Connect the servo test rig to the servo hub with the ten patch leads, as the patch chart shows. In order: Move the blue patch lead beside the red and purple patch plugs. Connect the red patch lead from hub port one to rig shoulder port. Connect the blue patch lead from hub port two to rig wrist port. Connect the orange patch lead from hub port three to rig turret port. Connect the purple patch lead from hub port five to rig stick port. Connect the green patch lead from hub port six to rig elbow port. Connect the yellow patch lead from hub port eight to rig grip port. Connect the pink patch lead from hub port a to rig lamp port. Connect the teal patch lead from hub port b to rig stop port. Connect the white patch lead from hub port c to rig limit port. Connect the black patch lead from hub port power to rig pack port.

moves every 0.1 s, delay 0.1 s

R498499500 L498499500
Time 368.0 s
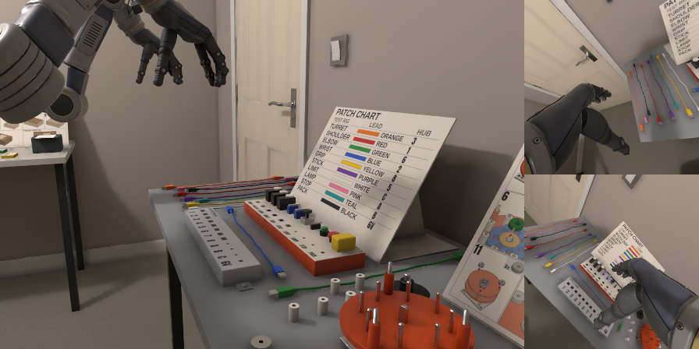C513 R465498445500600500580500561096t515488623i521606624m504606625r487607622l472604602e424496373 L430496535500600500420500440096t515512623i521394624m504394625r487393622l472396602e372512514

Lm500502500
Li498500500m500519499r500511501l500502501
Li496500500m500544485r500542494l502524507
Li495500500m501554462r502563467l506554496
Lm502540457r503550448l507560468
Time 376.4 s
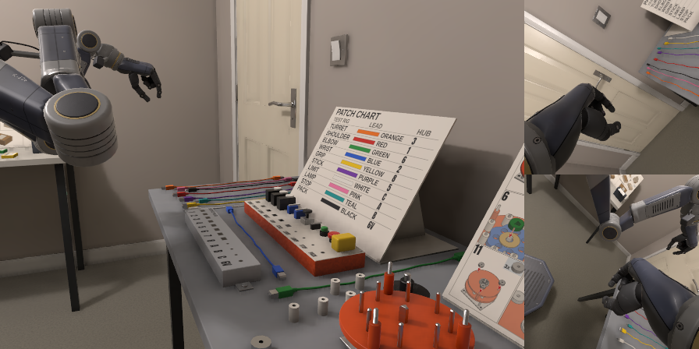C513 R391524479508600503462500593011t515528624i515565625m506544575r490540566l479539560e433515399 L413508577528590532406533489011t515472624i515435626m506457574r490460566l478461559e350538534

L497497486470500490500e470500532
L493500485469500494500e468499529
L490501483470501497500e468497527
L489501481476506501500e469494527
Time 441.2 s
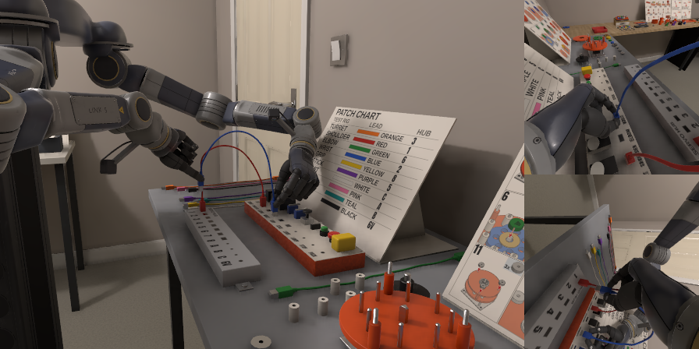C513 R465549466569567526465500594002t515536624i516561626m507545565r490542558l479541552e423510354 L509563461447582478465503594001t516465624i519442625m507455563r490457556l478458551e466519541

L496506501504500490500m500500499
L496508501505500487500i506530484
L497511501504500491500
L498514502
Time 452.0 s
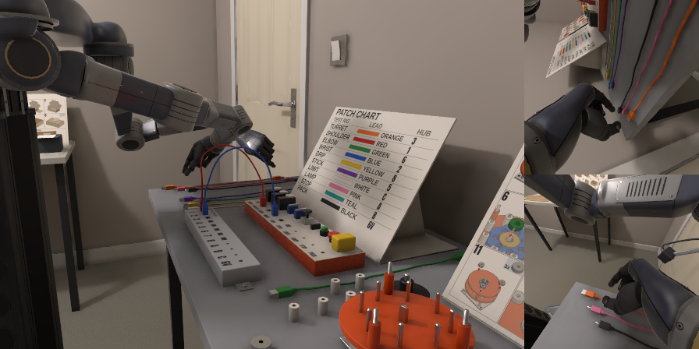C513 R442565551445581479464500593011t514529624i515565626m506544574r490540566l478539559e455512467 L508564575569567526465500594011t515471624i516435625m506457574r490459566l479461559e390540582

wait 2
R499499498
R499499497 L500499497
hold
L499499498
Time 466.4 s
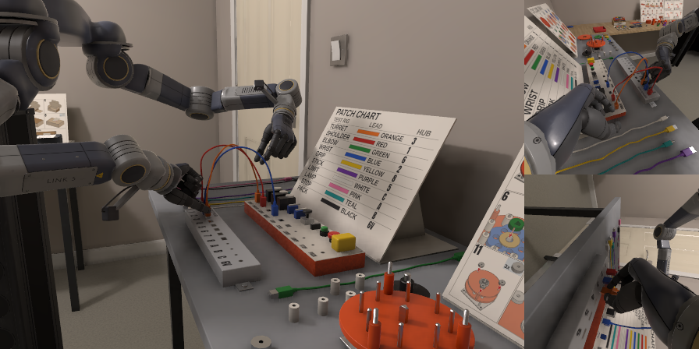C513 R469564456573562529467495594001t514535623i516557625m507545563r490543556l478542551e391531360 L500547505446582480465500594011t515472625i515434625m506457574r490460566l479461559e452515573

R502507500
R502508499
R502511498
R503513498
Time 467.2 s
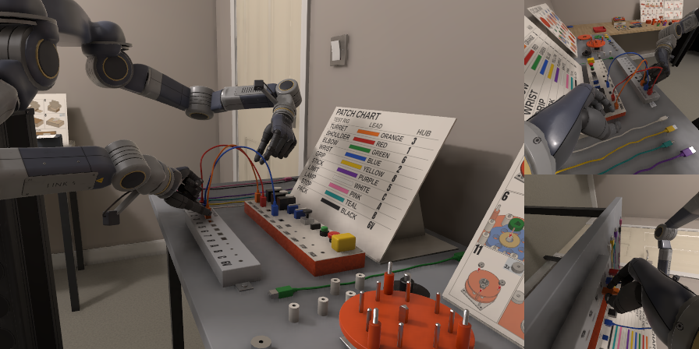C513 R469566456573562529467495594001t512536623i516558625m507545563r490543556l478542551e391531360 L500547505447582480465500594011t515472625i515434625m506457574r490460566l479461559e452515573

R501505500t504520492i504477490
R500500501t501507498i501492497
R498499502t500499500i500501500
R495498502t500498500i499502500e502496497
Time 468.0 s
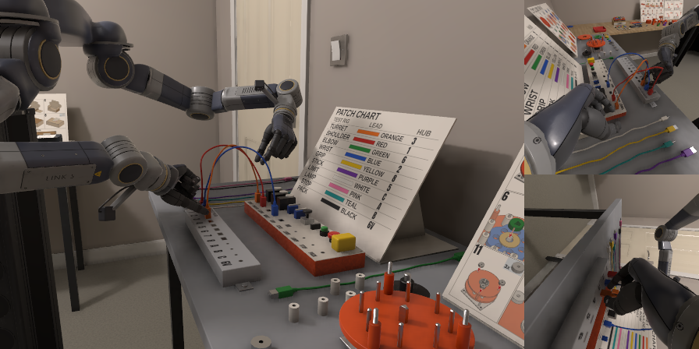C513 R467565456573563528468496595007t512531624i516560625m507545563r490543556l478542551e392528358 L500547505446582480465500594011t515472625i515434625m506457574r490460566l479461559e452515573

Ri499504501
Ri499504501
R499500500t500501500i499505501
R498498500499500502500i499505501 L499498500501500499500
R497494500499500504500i499505501 L498495500501500498500
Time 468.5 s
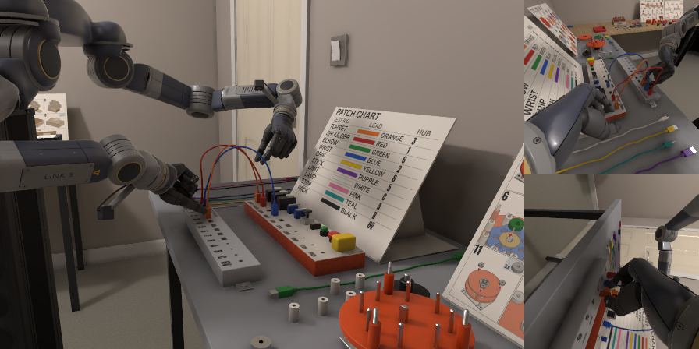C513 R466565456573563528468496594007t512531623i516561625m507545563r490543556l478542551e392528358 L500547505446582480465500594011t515472625i515434625m506457574r490460566l479461559e452513574

R495489499498500506500 L497492500501500496500
R492485499496499508500 L496489499502500494500
R489480501494498510500t501500501i500499500m500500503r500498503l500500502 L496486498503500492500
R487477505493498512500t502499501m500498507r500498506l501498505 L497484497503500491500
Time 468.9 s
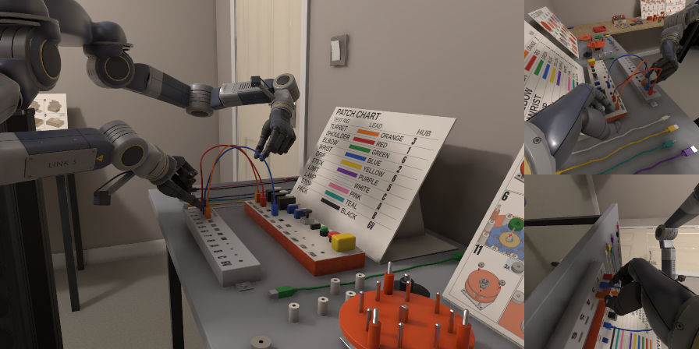C513 R464561456566570526467496594009t512532623i515566626m507545563r490543556l478542551e395527357 L500544505451585482465500594011t515472625i515434625m506457574r490460566l479461559e451512576

R486476511493499513500i500498500m500497506r500500505l500499503 L497484498503500491500
R486475519493499513500m500499506r500500503l501497504 L496484498503500491500
R487473527494499512500m500501504r500500502l500498503 L496484498503500492500
R487472532495500512500m500501504r500500502l500499504 L496484498503500491500
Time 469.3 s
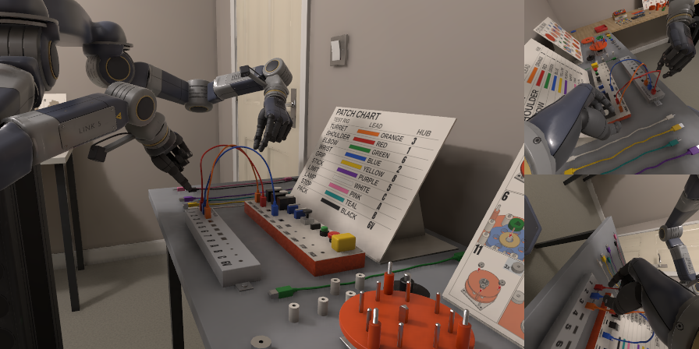C513 R458551460551584519465500594007t514531624i515564626m507543570r490542562l479540556e416525358 L499537504464592486465500594011t515472625i515434625m506457574r490460566l479461559e449509579

R487472535496501512500t501499500r500500502l500500502 L495484498503500491500e498487506
R487472536496500512500r500500502 L495484498504500492500
R487474533496500511500 L496486498503500492500
R489478528497500509500r500499501 L497488498502500493500
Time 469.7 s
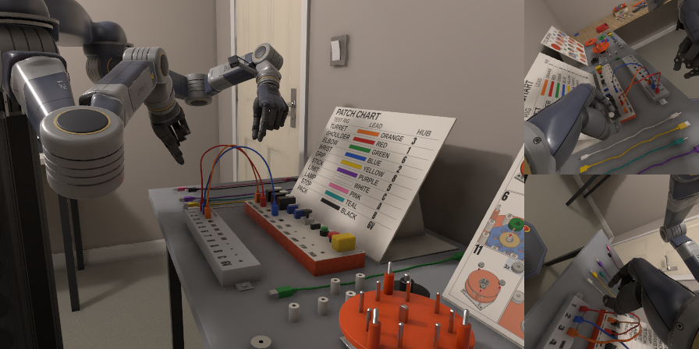C513 R452539475534593513465500594008t515530624i515564626m507544574r490541564l478539559e449518374 L498531503476597491465499594011t515472625i515434625m506457574r490460566l479461559e448503581

R492485520498500506500r500499501 L497491498502500495500
R495491511499500503500 L498494498
R497495505 L498497499500500499500
hold
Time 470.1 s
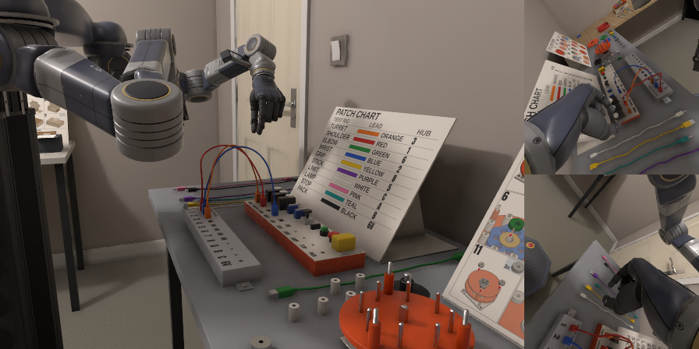C513 R448532484525596509465501594009t515530624i515564626m507544574r490540566l479539559e462511386 L498527503483598494465500594011t515472625i515434625m506457574r490460566l479461559e448501582

hold
hold
R499500499500500501500
hold
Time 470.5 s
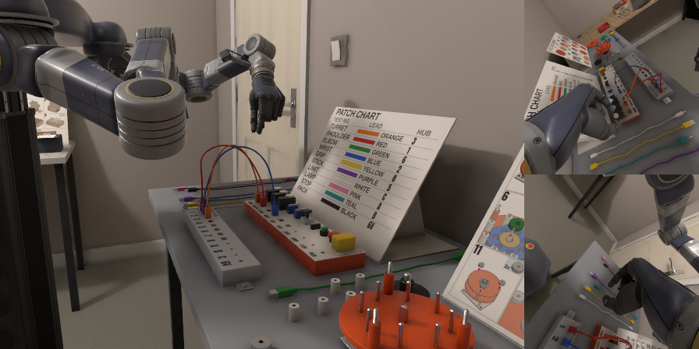C513 R448531484525596509465500594009t515530624i515564626m507544574r490540566l479539559e462511387 L498527503484598494465500594011t515472625i515434625m506457574r490460566l479461559e448501583

L499500499
hold
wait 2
B502500495
B507500481
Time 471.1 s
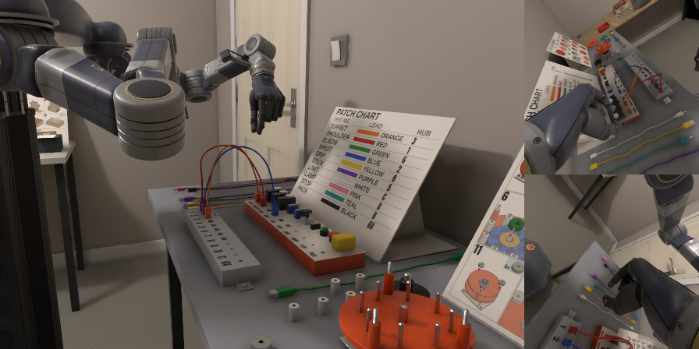C513 R448531484524597509465500594009t515530624i515564626m507544574r490540566l479539559e462511387 L498527503484598494465500594011t515472625i515434625m506457574r490460566l479461559e448501583

B512499463
B516499452
B517499452
B514499462
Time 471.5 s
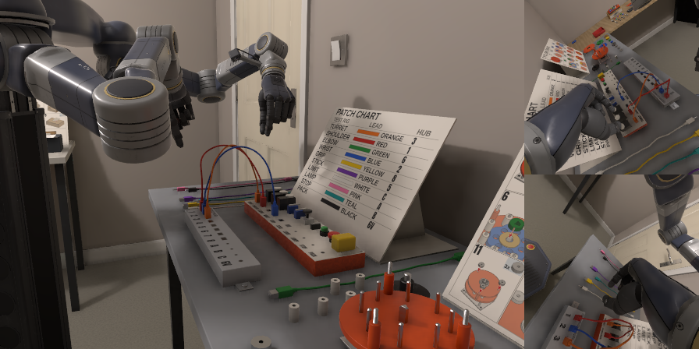C513 R454531477525597506474500597009t515530624i515564626m507544574r490540566l479539559e458511379 L505527491483598495474500597011t515472625i515434625m506457574r490460566l479461559e463501575

R497499501500500499500 B507500480
hold
L496498502
hold
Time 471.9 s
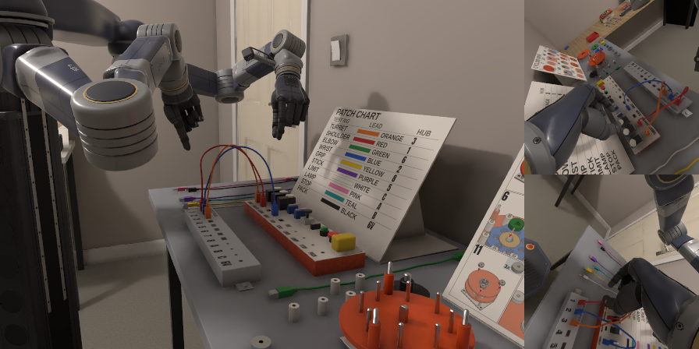C513 R458532471525597505481500598009t515530624i515564626m507544574r490540566l479539559e454511373 L510527481483598497481500598011t515472625i515434625m506457574r490460566l479461559e473501569

hold
hold
hold
hold
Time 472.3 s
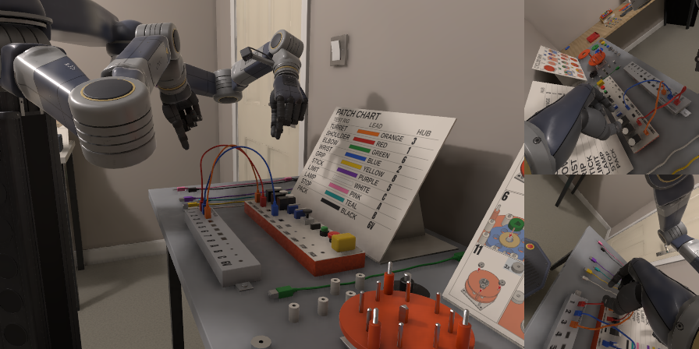C513 R457532472526597505481500598009t515530624i515564626m507544574r490540566l479539559e454511373 L509527481483598497481500598011t515472625i515434625m506457574r490460566l479461559e473501569

hold
hold
R498502502500499501500 L498502505501500498500
R497504505499498503500 L496504511501499496500
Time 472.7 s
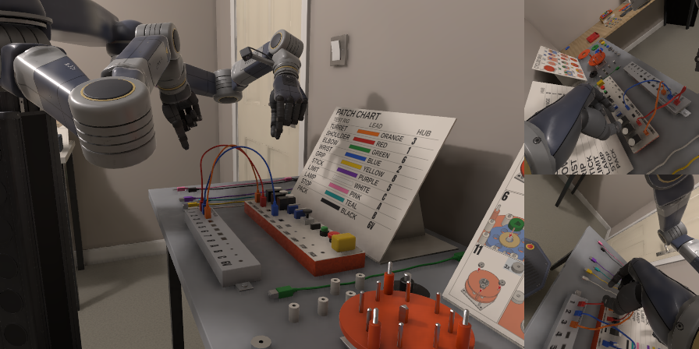C513 R457531472526597505481500598009t515530624i515564626m507544574r490540566l479539559e454511373 L509527481483598497481500598011t515472625i515434625m506457574r490460566l479461559e473501569

R494507510498496506500 L493508522502498493500
R491511515498494508500 L491511532503497489500
R490514519497493510500 L490514540504496486500e463510530
R490516521496493512500 L488517544504496485500e454512531
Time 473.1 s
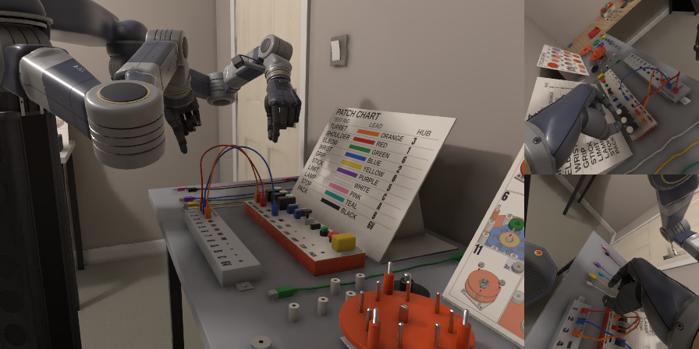C513 R455535476517598504475500597009t515530624i515564626m507544574r490540566l479539559e457512378 L507531491494600499478499598011t515472625i515434625m506457574r490460566l479461559e465504576

R493517523496494513500 L487518545504496485500e448516528
R497518524497495513500 L488518545505496485500e445517523
R502518525496497513500 L489518545505496484500
R507518527495499514500 L489518544505496484500
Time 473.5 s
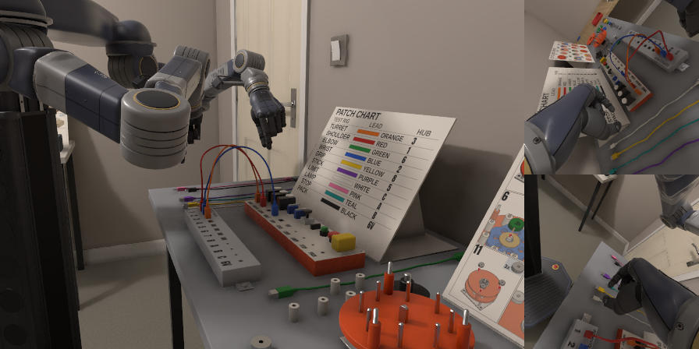C513 R452543486497600499466500594009t515530624i515564626m507544574r490540566l479539559e463515390 L503539511517598506471499596011t515472625i515434625m506457574r490460566l479461559e442511589

R509519529495500514500 L494519541505496484500
R511520529496500514500 L502520537505497485500e450522495
R512519528496500514500 L514522530505498485500e466519491
R512519529495500513500 L524523523506499485500
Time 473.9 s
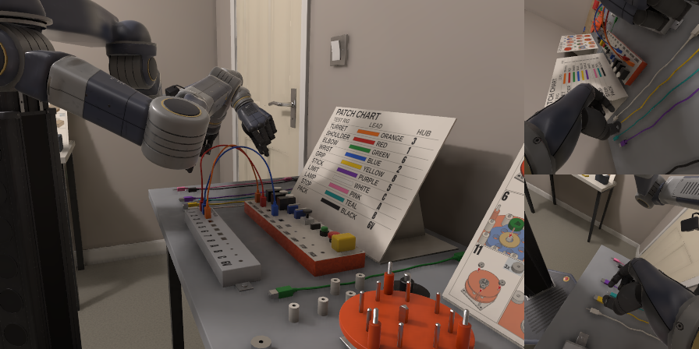C513 R455551499476597491465500594009t515530624i515564626m507544574r490540566l479539559e467518406 L502547530540591514466500594011t515472625i515434625m506457574r490460566l479461559e416522590

R512520529495500513500 L532524518506500485500
R512520529495501513500 L536525515506500485500
R510518526495501512500e497496544 L534523512505500486500
R508515521496500510500 L529519510505500488500
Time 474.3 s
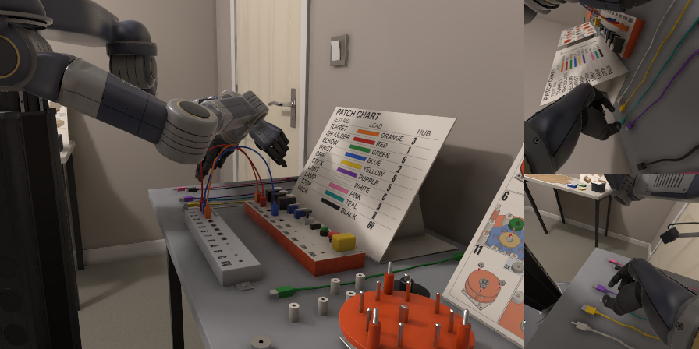C513 R460560512456588483465500594009t515530624i515564626m507544574r490540566l479539559e467519425 L517558539559578522465500594011t515472625i515434625m506457574r490460566l479461559e411531585

R506510515498500507500 L520512507504500491500
R503506509499501504500 L512507504502500494500
L505503501
R500500500500500500500
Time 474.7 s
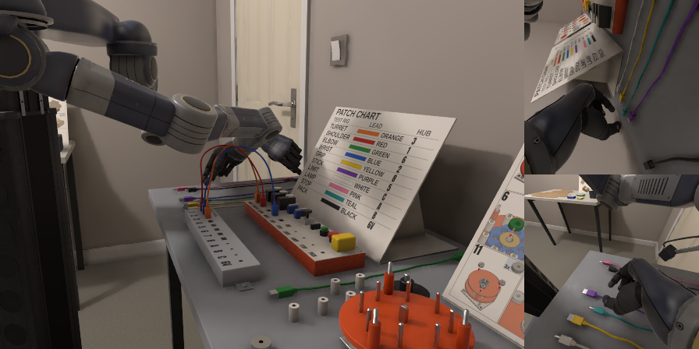C513 R462565519445581479465500594009t515530624i515564626m507544574r490540566l479539559e465518439 L527564543569567526465500594011t515472625i515434625m506457574r490460566l479461559e413536581

hold
R499500499
hold
hold
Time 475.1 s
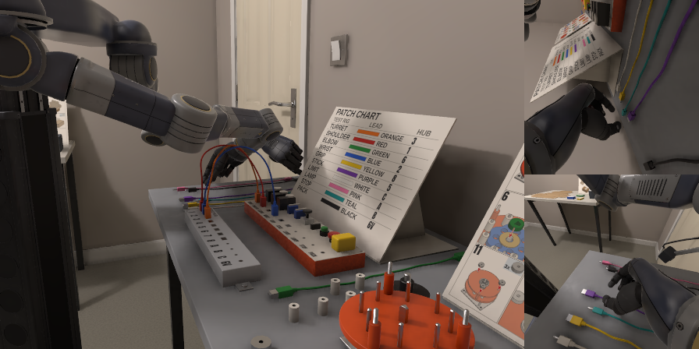C513 R462565519445581479465500594009t515530624i515564626m507544574r490540566l479539559e464518440 L528564543569567526465500594011t515472625i515434625m506457574r490460566l479461559e413536581

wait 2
R499499498 L499498499
L499498498
R498499498
hold
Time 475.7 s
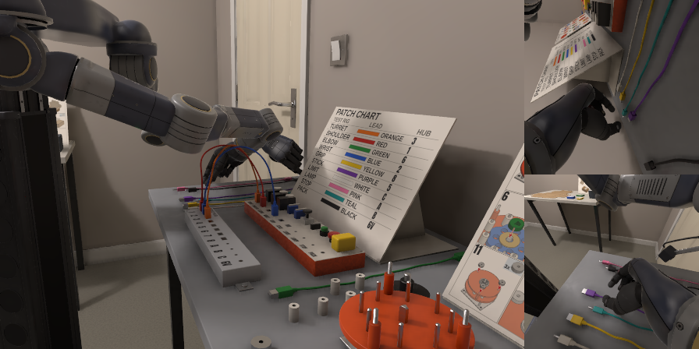C513 R462565519445581479465500594009t515530624i515564626m507544574r490540566l479539559e464518440 L528564543570567526465500594011t515472625i515434625m506457574r490460566l479461559e413536581

hold
R499500499
Re502496501
Re505489501
Re506485500
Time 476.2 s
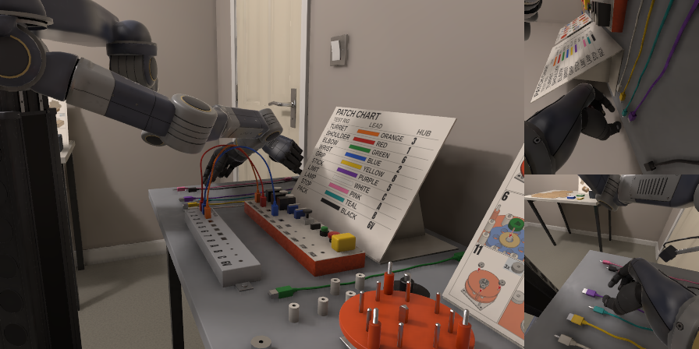C513 R462565519445581479465500594009t515530624i515564626m507544574r490540566l479539559e465517439 L528564543569567526465500594011t515472625i515434625m506457574r490460566l479461559e413536581

Re506484502
Re505484501
Re504484502
Re503485503
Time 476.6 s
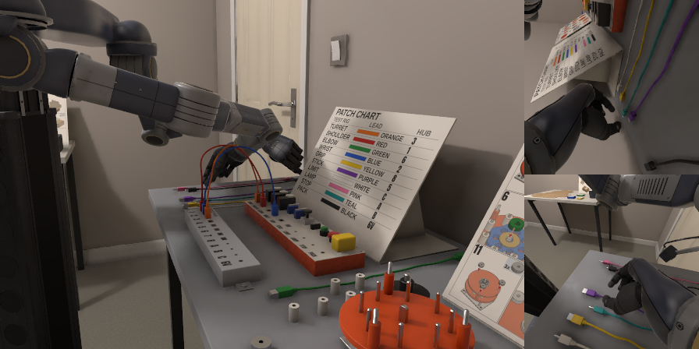C513 R462565519445581479465500594009t515530624i515564626m507544574r490540566l479539559e467510439 L528564543569567526465500594011t515472625i515434625m506457574r490460566l479461559e413536581

Re503485505
hold
hold
hold
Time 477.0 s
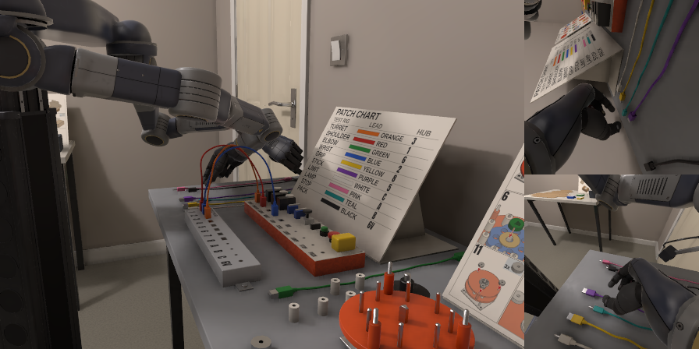C513 R462565519445581479465500594009t515530624i515564626m507544574r490540566l479539559e469505440 L528564543569567526465500594011t515472625i515434625m506457574r490460566l479461559e413536581

R494503497500500501500 L500503500501500498500
R489506496499500502500 L501508500501500496500
R484510494499500502500e499513492 L501512501502501494500
R481513493499500502500 L501516502503501493500
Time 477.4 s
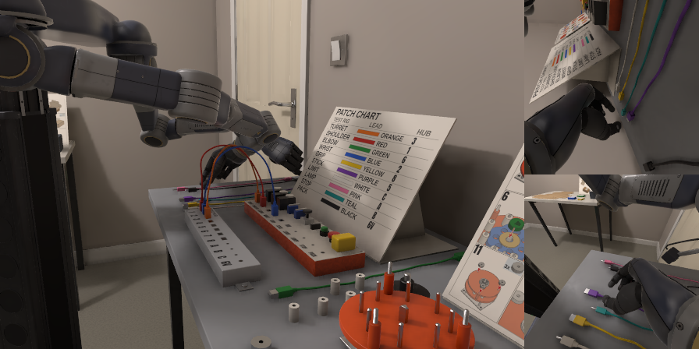C513 R460566518444580479465500594009t515530624i515564626m507544574r490540566l479539559e469506439 L528566543571565526465500594011t515472625i515434625m506457574r490460566l479461559e412537580

R483514494499501502500 L502517502502500494500
R487514495t500503501i501494500 L502516501501500496500t500495500i500504500
R491512497500500501500i501493500 L501512500501501498500t500494500
R495508498t500504500i501493499 L500508499i500505500
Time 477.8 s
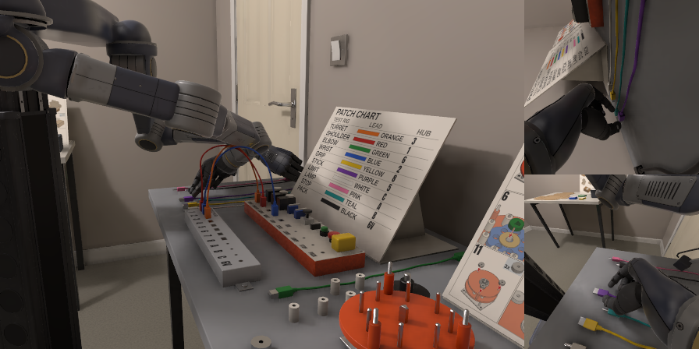C513 R453573516441578478465500594008t515530624i515562626m507544574r490540566l479539559e468511435 L530573544577558527466500594010t515471625i515435625m506457574r490460566l479461559e410540577

Rt500506500i501493500 L499503499t500495500i501505500
Rt500506498i501494498 Lt500495500i501505500
Rt501511496i502488495m500500497r500500498l500501498 Lt500497499i500503499
Rt501516494i503484493r500500497l501501497 L499500500t501492497i501508497m500500499r500500498l500499499
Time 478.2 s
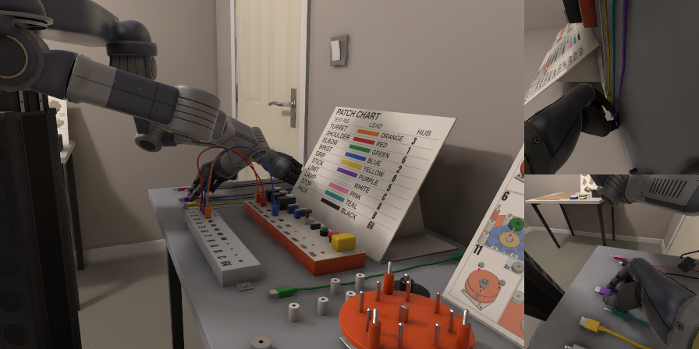C513 R452574515441578478465500594003t515533625i516558627m507544574r490540566l479539559e468513435 L530575544577557527467500594003t515466625i516440626m506457574r490460566l479461559e410540577

Rm500500497 Lt501487495i502513495m500500497r500500497l501500497
Rt501515495i502485494m500500497r500500497l501501498 Lt501486495i502514495r500500497l501499497
Rm500500497r500500497l500500498 Lt501486495m500500497r500500497
Rm500500497l500500498 L499499499m500500497r500500497l500500498
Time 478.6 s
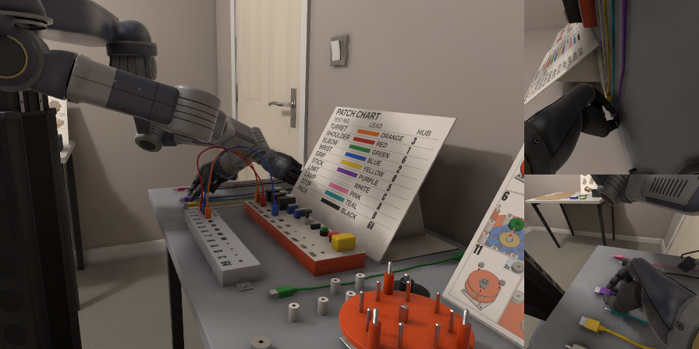C513 R452575515441578478465500594002t515533624i517557626m507544570r490540562l479540556e468513435 L530575544577557527467500594001t515464624i516441625m506457572r490460563l479461557e410540577

Rm500500497r500500497l500500498 Lm500500497r500500497l500500498
Lm500500497r500500497l500500498
R499498499m500500497r500501497l500501498 L499497499
R499494499 L498493499t502486495m500500497r500499497l500499498
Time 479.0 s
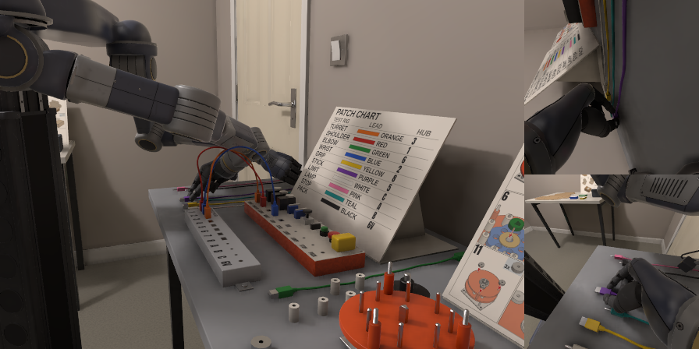C513 R452575515441578478465500594002t515533624i516557626m507544566r490540559l479540553e468513435 L530575544577557527467500594001t515464624i516441625m506456568r490460560l479460554e410540577

R499487499501500498500 L497486499499499501500
R500480498502500496500t502514496m500501498r499501499l500501499 L496479497498499504500m500500497l500499498
R499473495503500493500e509479484 L493472492498500507500r499499499
R498468491504500490500e510472476 L491467486497500510500
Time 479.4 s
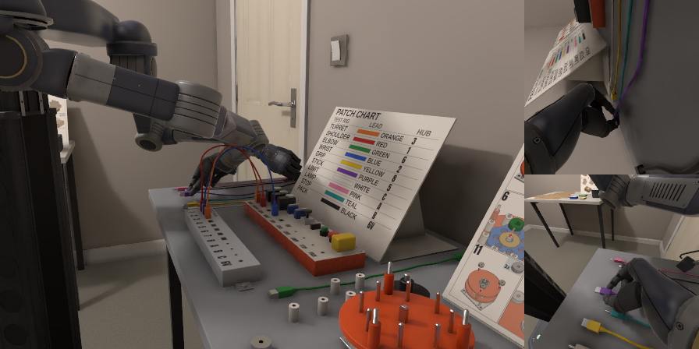C513 R452570515443580479465500594002t515533624i516557626m507544564r490541557l478541552e469510432 L529570544575560527466500594001t515464624i516440625m507456565r490459557l478459552e410539578

R498466484505500487500t502515495r500502499 L489464480495500514500m500499498r500499499l500499499
R497465479505500485500 L488464476494500516500e531476517
R496466476506500485500 L488464472494500516500e535473516
R495467475506500485500 L487464470494499516500e539472512
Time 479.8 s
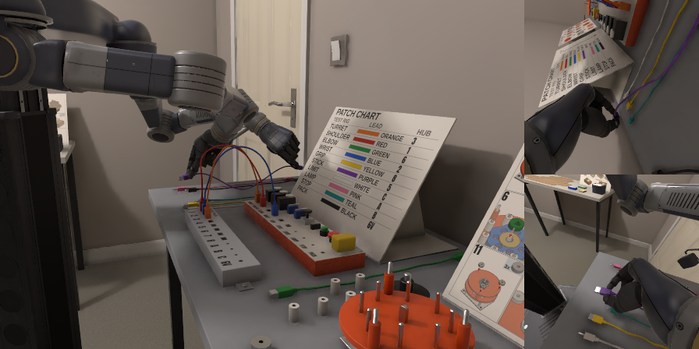C513 R453555509460590485465500594003t515533624i516557626m507545563r490543556l478542551e473497419 L524556536562575522466500594001t515464624i516440625m507455563r490458556l478458551e419532584

R495466474506500484500 L487465470494499517500e541471508
R495466473506500484500 L487465470494500517500e541470504
R495467473506500484500 L488465470494500517500e541469500
R495469474506499485500 L489468469494499517500e539472496
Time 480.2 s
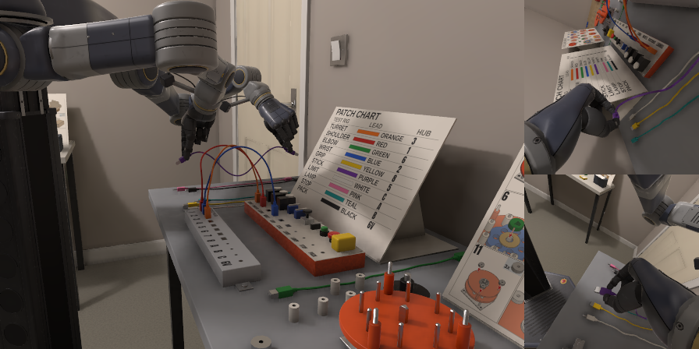C513 R452541498483598494465500594002t515533624i516557626m507545563r490543556l478542551e471481401 L518541523540590515466500594001t515464624i516440625m507455562r490458556l478458551e436519588

R497473473505499485500 L491472467494499516500e538475491
R499480472505500486500 L495479464494500515500e538480486
R501488471505500487500 L500487459494500515500e539485480
R504494471504500487500 L504494454494500514500e539491474
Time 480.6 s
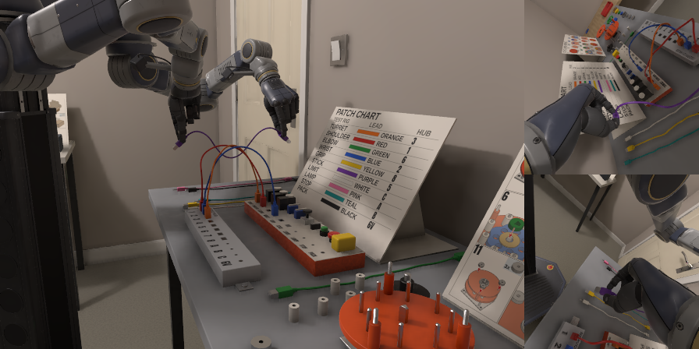C513 R452529487507600503465500594002t515533624i516557626m507545563r490543556l478542551e463469385 L514529508517598507465500594001t515464624i516440625m507455562r490458556l478458551e453508584

R507500470504500488500 L507500452495500513500e537493471
R508504470504500489500 L508504451495500513500
R507505469504500489500 L508504450495500513500
R507505470504500489500e467512465 L508504450495500513500
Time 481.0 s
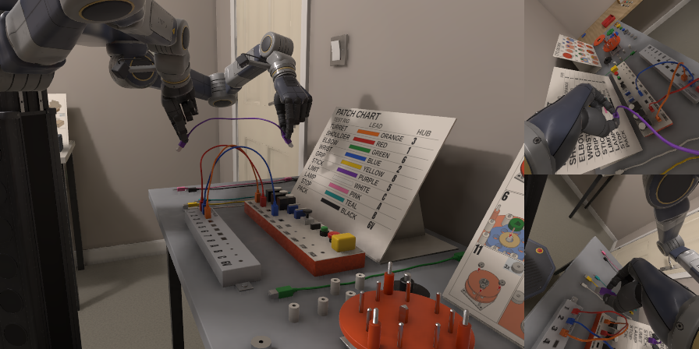C513 R456529474525596509465500594002t515533624i516557626m507545563r490543556l478542551e451469369 L516528487495600499465500594001t515464624i516440625m507455562r490458556l478458551e470504572

R508505470504500489500e464515467 L508504450495499513500
R508506471504500489500e462521469 L508506452494499513500
R507507472504499489500e460523473 L506510456494500512500
R507509475503500489500 L503515462495500511500
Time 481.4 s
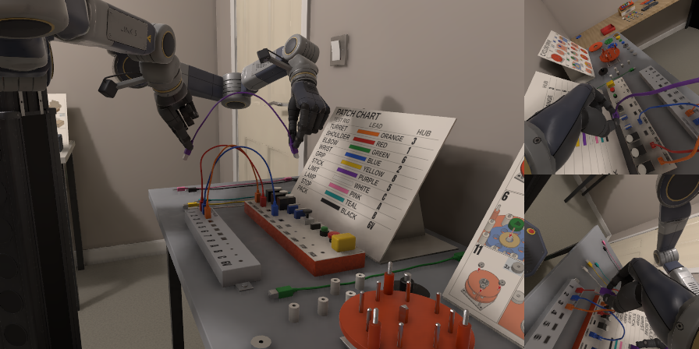C513 R461531461541590516465500594002t515533624i516557626m507545563r490543556l478542551e435476354 L519531464474596491465499594001t515464624i516440625m507455562r490458556l478458551e482505554

R508512480503500490500 L500522470495500511500
R508515486503500491500 L497529477495500511500
R508518490503500491500 L495534483496499510500e498519484
R507520492503500491500 L494535487496499509500e497518487
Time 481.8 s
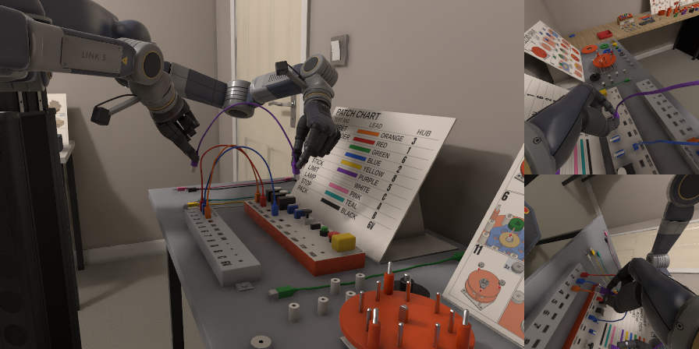C513 R465536452555581521465500594002t515533624i516557626m507545563r490543556l478542551e420487347 L519540449457589484465500594001t515464624i516440625m507455562r490458556l478458551e485511540

R507521493503500492500 L494533491497500507500
R507520493502500492500 L494528494498500505500t502487496i502514495r499499500
R506518494502500493500 L496522497
R504514496502500494500 L498517499499500501500
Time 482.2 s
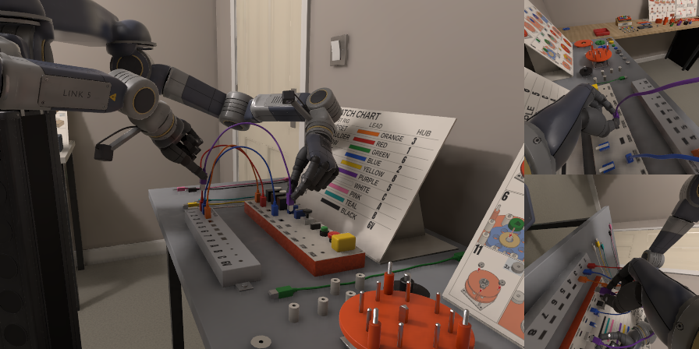C513 R469545448565572524465500594002t515533624i516557626m507545563r490543556l478542551e411498345 L516555445447582480465500594001t515464624i516440625m507455562r490458556l478458551e483519535

R503509497501500496500 L498511500
R502505498501500498500 L499505501
hold
R499500501 L499500501
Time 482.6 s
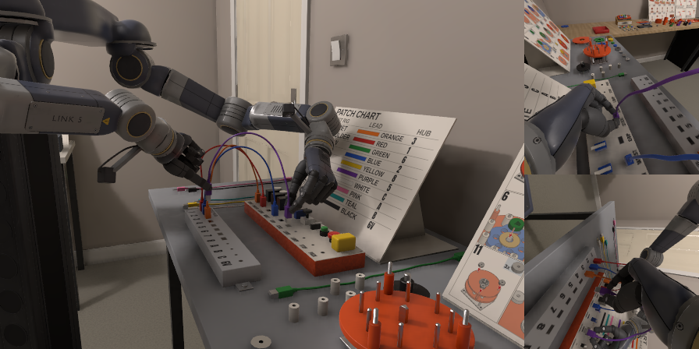C513 R471549447569567526465500594002t515533624i516557626m507545563r490543556l478542551e406504345 L516560444446582480465500594001t515464624i516441625m507455562r490457556l478458551e482522534

hold
hold
hold
Rt503515496i502486495
R499499502 L499499502
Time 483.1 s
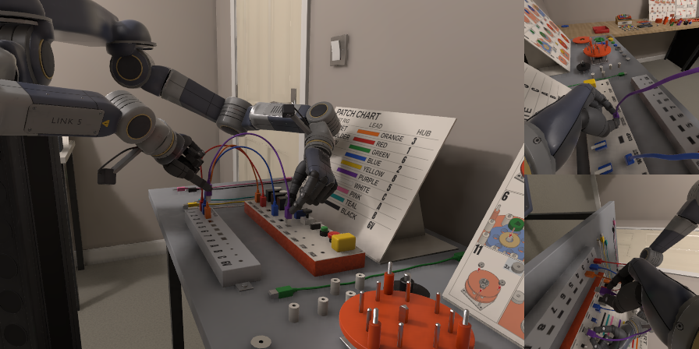C513 R471549447569567526465500594002t515533624i516557626m507545563r490543556l478542551e406504345 L516560444446582480465500594001t515464624i516441625m507455562r490457556l478458551e482522534

hold
hold
L499500501
hold
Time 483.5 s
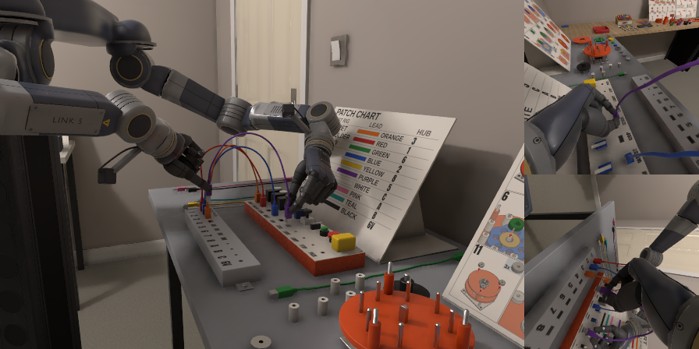C513 R471549447569567526465500594002t516534625i516557626m507545563r490543556l478542551e406504345 L516560444446582480465500594001t515464624i516441625m507455562r490457556l478458551e482522535

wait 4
L499499501498500499500
L499500502497500498500
L499502502497500499500
L499503501
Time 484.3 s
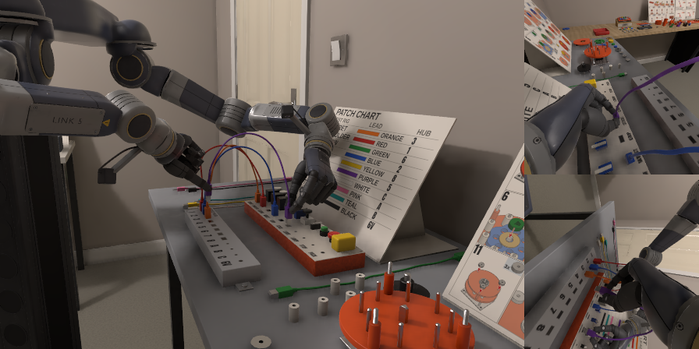C513 R471549447569567526465500594002t516534625i516557626m507545563r490543556l478542551e406504345 L516561445447582478465503594001t515464624i516441625m507455562r490457556l478458551e481523535

R500500501 L499504500500500500500
L499505500
hold
hold
